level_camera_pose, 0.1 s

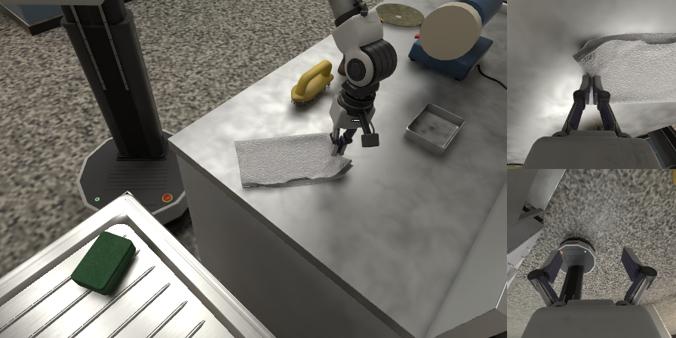R -722 467 281, 0 100 0, -100 0 -4, 96. L 208 534 498, -3 100 0, -99 -3 -12, 4. Camera 566, 3 78 63, 100 -3 0
R319617320500600500400500496096 L552633374497600500401497488004

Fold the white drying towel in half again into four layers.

L551630374502600501401502488006
